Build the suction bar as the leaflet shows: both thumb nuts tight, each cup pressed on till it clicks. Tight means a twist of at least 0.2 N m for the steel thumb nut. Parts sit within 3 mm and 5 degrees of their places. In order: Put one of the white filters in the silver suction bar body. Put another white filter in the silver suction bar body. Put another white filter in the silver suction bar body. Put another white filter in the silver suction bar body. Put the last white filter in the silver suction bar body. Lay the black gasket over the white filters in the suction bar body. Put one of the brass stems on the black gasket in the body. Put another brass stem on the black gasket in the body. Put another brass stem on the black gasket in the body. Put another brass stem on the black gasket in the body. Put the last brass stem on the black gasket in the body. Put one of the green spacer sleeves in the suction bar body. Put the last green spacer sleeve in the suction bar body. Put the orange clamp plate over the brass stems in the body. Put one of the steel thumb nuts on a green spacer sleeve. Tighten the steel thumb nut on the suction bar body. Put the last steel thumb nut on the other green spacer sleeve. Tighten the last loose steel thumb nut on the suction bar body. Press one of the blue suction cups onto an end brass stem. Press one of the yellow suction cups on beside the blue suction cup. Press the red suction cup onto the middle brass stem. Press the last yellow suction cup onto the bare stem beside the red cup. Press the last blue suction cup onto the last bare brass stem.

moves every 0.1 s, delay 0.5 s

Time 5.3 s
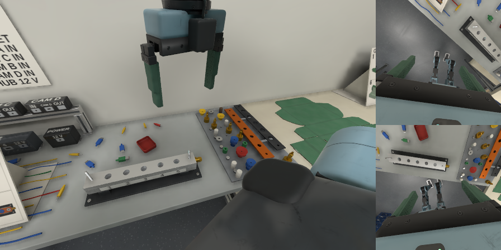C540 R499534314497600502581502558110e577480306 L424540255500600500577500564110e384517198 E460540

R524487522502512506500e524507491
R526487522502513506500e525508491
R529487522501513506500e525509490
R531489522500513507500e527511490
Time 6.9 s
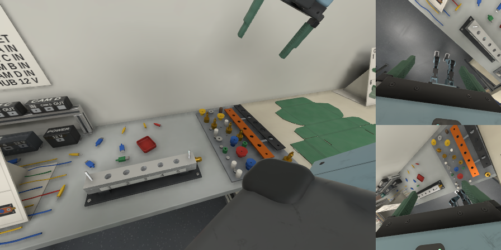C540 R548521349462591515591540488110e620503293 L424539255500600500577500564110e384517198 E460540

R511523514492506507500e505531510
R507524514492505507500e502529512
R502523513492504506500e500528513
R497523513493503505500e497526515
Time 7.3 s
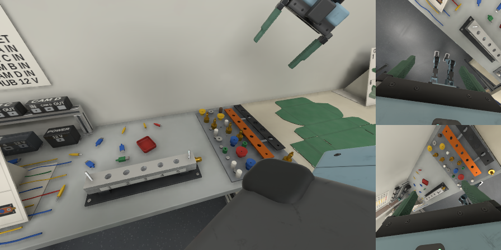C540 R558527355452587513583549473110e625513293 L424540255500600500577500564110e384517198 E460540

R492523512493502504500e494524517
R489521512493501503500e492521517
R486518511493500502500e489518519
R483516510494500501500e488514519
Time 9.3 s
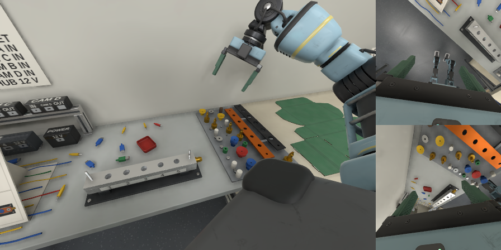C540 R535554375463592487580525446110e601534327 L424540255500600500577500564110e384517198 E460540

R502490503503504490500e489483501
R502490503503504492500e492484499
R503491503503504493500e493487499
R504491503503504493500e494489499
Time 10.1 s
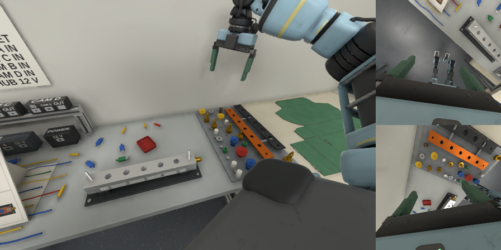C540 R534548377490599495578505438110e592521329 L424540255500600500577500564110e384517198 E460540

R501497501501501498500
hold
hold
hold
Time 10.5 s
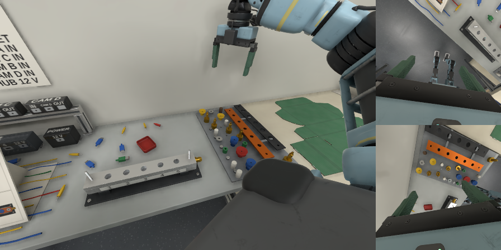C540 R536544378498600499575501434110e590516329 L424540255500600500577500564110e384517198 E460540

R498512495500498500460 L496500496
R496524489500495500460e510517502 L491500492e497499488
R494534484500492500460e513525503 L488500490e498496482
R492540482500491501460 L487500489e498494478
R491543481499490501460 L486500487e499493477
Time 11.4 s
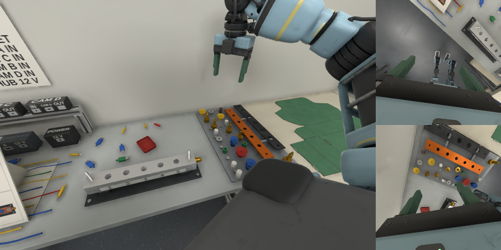C540 R535552374500600501579500438079e593522329 L421540253500600500577500564110e383516193 E460540

R496539490500496500500 L484499486e500499480
R498531495 L484500486
R499523498 L484500486
R500514500 L485500487
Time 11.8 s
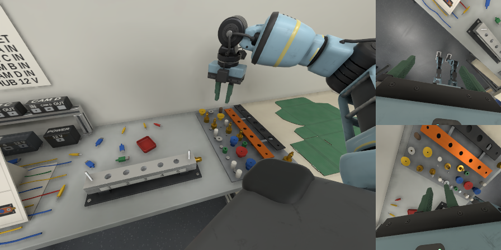C540 R531571366500600500587500450027e597529329 L414539247500600500577500564110e382515184 E460540

R500506500 L486500488
R500502500 L488500490
R500501500 L490500491
L494500495
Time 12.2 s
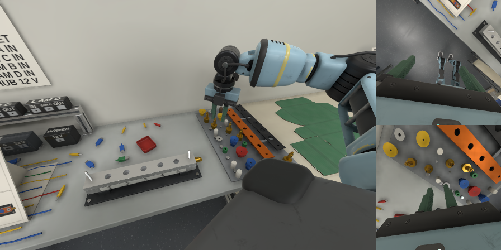C540 R529589362500600501590500456027e599534329 L406540240500600501577499564110e381517173 E460540

hold
L500500500
hold
R500502500
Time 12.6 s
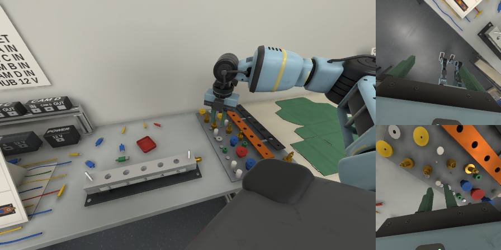C540 R529591362500600501590500456027e599535329 L401540236500600501577499564110e381519170 E460540

R500513501
R501524501499500501500
R501528501
R500524500
R500515500
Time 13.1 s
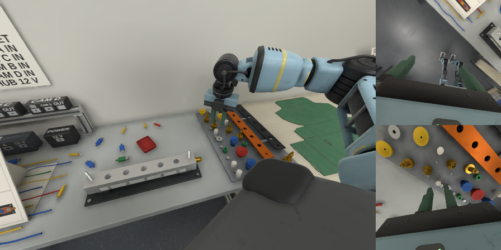C540 R529592362500600501590500456027e599535329 L400540234500600501577500564110e381519168 E460540

R500506500
R500501500
hold
R500500500500500500482
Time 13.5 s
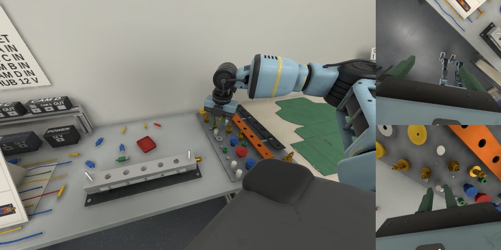C540 R529601362499600500590501456027e599538329 L400540234500600500577500564110e381519168 E460540

R500500500
hold
hold
hold
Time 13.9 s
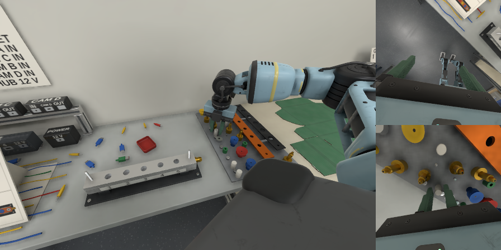C540 R529604362499600500590501456027e599538329 L400540234500600501577500564110e381519168 E460540

hold
R500486500
R500470500
R499456500
R496451498e496485500
R481460489e488481504
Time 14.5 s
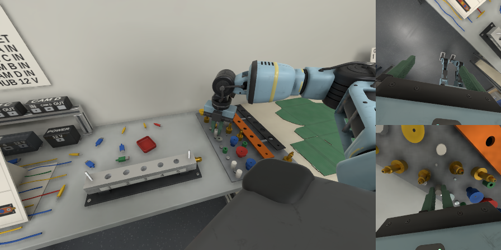C540 R529604362499600500590501456016e599538329 L400540234500600501577500564110e381519168 E460540

R466473478
R457485472500499499500
R454492470
R453496470e463483510
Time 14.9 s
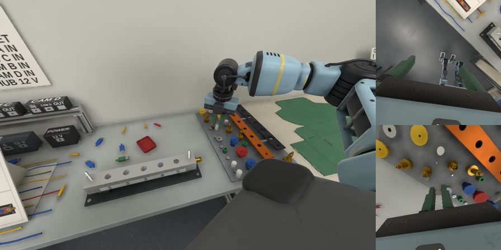C540 R529593362499600500590501456016e599536329 L400540234500600501577500564110e381519168 E460540

R453497469500499501500
R453496469
R453497470
R454497471499499500500e454486502
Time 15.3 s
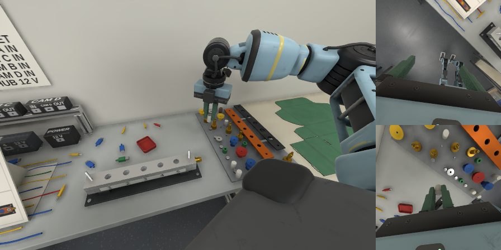C540 R515579353500600500590500457016e587527333 L400540234500600500577500564110e381519168 E460540

R453497469
R453496470500499501500
R453497469
R454497470500499500500e451492491
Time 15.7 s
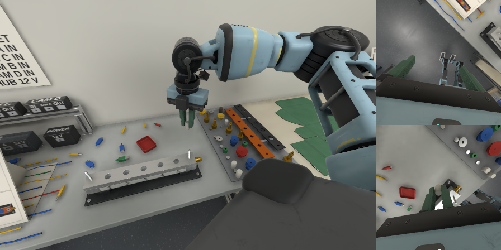C540 R497578341500600500591500458016e574522336 L400539234500600500577500564110e381519168 E460540

R454496470500499500500e450492487
R453497470e451494484
R454501470
R459510473500499501500
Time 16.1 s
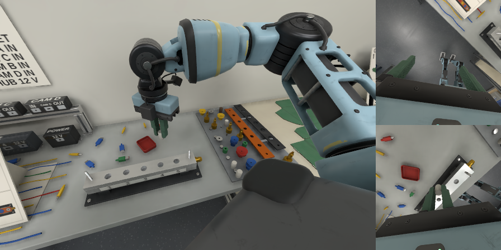C540 R477576328500600499591500459016e553517336 L400539234500600500577500564110e381519168 E460540

R467520479
R481525489
R494523496
R501516500
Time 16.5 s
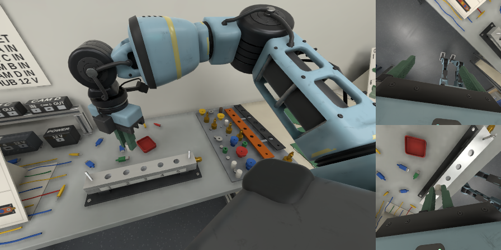C540 R454575313500600499592499460016e526514329 L400539234500600500577500564110e381519168 E460540

R501508501
R500503501
R500502500
hold
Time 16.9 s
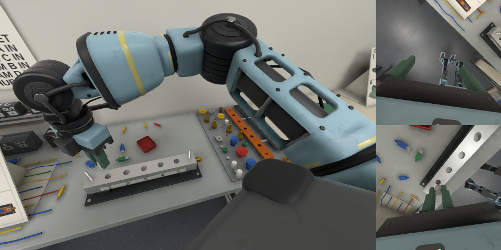C540 R443582306500600499592499461016e517518326 L400539234500600500577500564110e381519168 E460540

hold
hold
R500506499
R500511499
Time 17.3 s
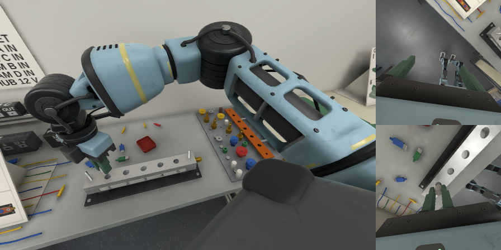C540 R442586306500600499592500460016e516520326 L400539234500600501577500564110e381519168 E460540

R500511499
R500507499
R500506499
R500507500e498500499
R500508500
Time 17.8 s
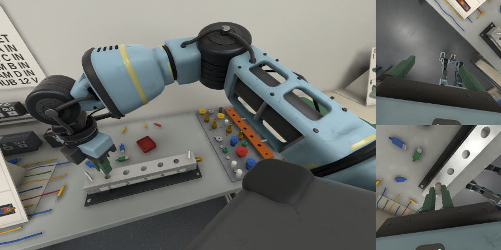C540 R442588306499600499592500460016e516521326 L400539234500600501577500564110e381519168 E460540

R500506500
R500504500
hold
hold
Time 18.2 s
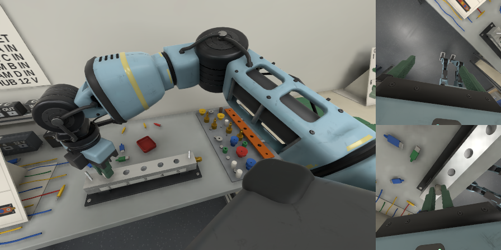C540 R442591305499600499592500460016e516523327 L400539234500600501577500564110e381519168 E460540

R500502500500500500515
R500502500500500500511
hold
hold
R500491500
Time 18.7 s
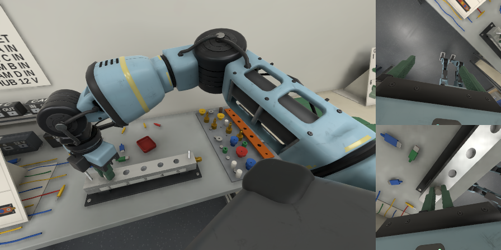C540 R442594305499600499592500460016e515523327 L400539234500600501577500564110e381519168 E460540

R500476500
R505464504
R515461511
R527470519
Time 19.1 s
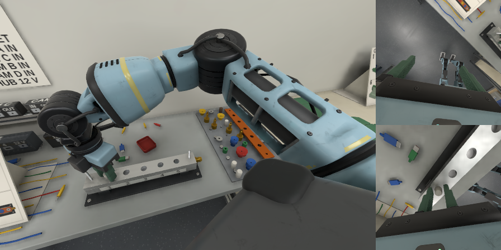C540 R442594305499600499592500460027e515523327 L400539234500600500577500564110e381519168 E460540

R537484527e540492515
R543496531e545497516
R546500533e548500515
R546502532500501499500e548505513
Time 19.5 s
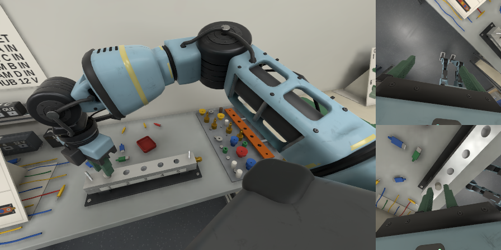C540 R444583307499600500592500460027e520518327 L400539234500600501577499564110e381519168 E460540

R545502532e547507510
R545502532e547508507
R545501532e547508504
R545502532e546508501
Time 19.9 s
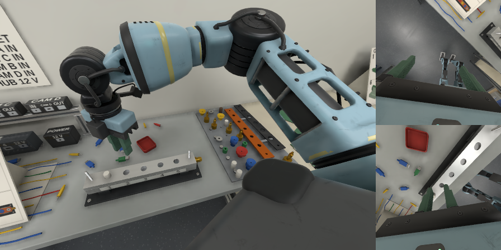C540 R458577316499600500592501460027e533516332 L400539234500600501577499564110e381519168 E460540

R545501533e545508498
R545501533
R545501532
R545501532500501500500
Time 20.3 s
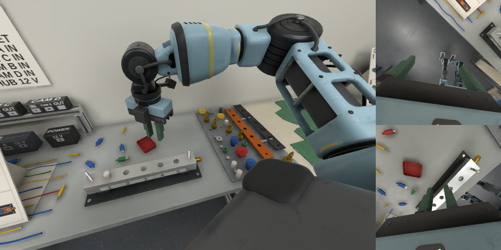C540 R477578330499600500592501460027e554518337 L400540234500600501577499564110e381519168 E460540

R545501532
R545502532e532510490
R545502533
R545502533
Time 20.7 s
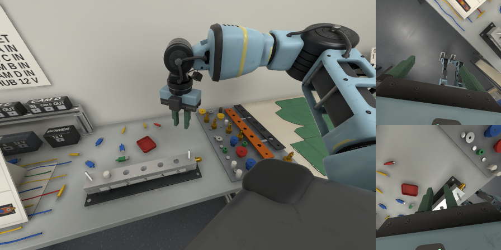C540 R499579346499600500592500460027e578524335 L400539234500600501577499564110e381519168 E460540

R545504532
R543509531
R540516528
R530521521
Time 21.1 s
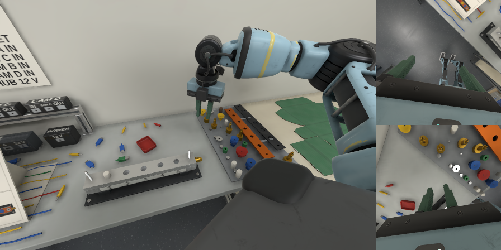C540 R519579360499600500591501459027e592529331 L400539234500600501577499564110e381519168 E460540

R515523511
R504519503
R500512500
R499505499
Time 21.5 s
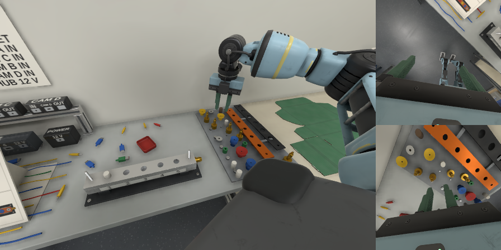C540 R537582373499600499591501459027e601535328 L400540234500600501577499564110e381519168 E460540

hold
R500501500
hold
R500500500
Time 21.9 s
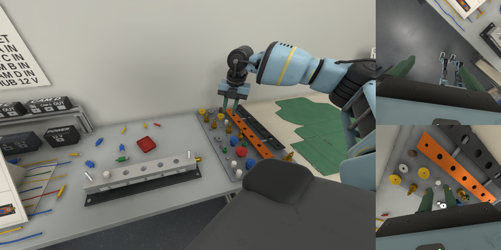C540 R544591378499600500591501459027e602538327 L400540234500600501577500564110e381519168 E460540

hold
hold
R500513500e500499499
R499526500501501500500
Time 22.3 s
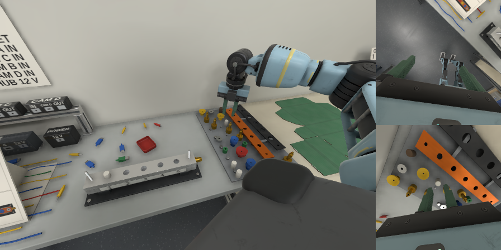C540 R543591377499600500591501459027e602538327 L400540234500600501577500564110e381519168 E460540

R499529500
R500524500500500500500
R501514500
R500506500
hold
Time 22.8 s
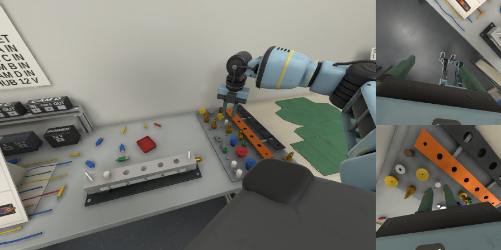C540 R543595377499600500591501459027e602537327 L400540234500600501577500564110e381519168 E460540

hold
R500500500500500500482
hold
hold
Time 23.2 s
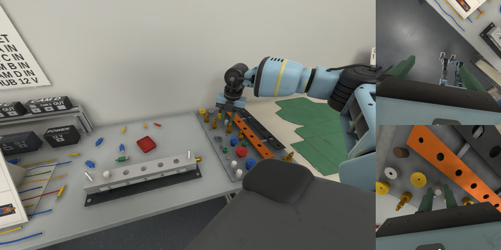C540 R543603377499600500591501458027e602539327 L400539234500600501577500564110e381519168 E460540

hold
hold
hold
R500486500
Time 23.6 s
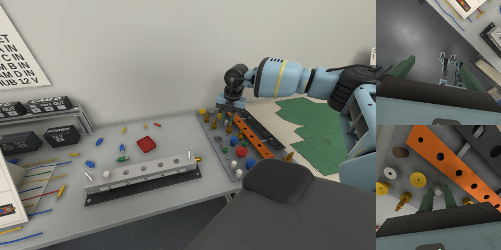C540 R543604377499600500591501458016e602539327 L400539234500600501577500564110e381519168 E460540

R500471500
R499457500
R496452498
R483459488e492485503
R469473476e488484505
R460485469500501499500
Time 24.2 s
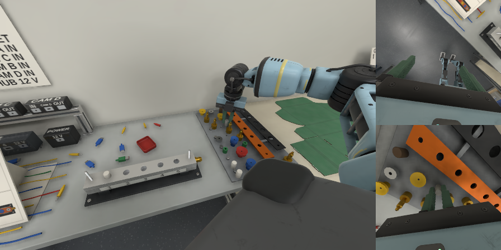C540 R543600377499600501591501458016e602538327 L400539234500600500577500564110e381519168 E460540

R457492466
R456496466
R457497466
R457497466499501501500e472486509
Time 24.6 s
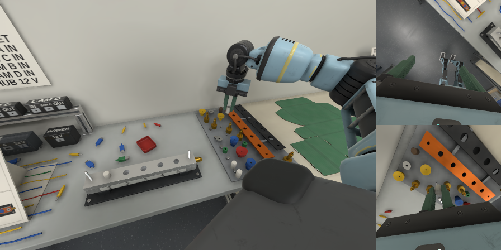C540 R538582374499600501591501458016e600533328 L400539234500600501577500564110e381519168 E460540

R456497466e470484508
R456497466e466486508
R457497467e464488507
R457497466e460486505
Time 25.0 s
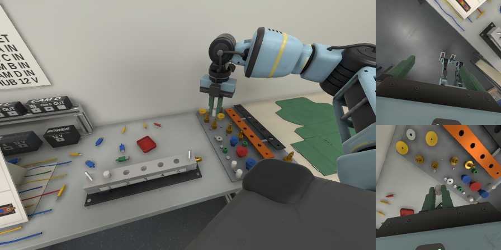C540 R523579361500600501590500457016e593530331 L400539234500600500577500564110e381519168 E460540

R456497466500501501500
R457497467
R457497467
R457497466e453488495
